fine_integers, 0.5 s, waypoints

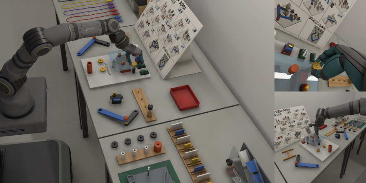R 583 67 64, 1 -1 -100, 94 -35 1, 18, tips 14 22 104, 18 53 105, 4 52 105. Camera 353 -1159 1134, 14 69 -71, 99 -16 4
58260,6690,6445,25724,17899,22,1805,1375,2184,10436,1781,5318,10525,373,5181,10520

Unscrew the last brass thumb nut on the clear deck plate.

58157,6775,6382,19730,24439,82,315,1424,3802,9956,1706,4236,10180,414,4503,10247
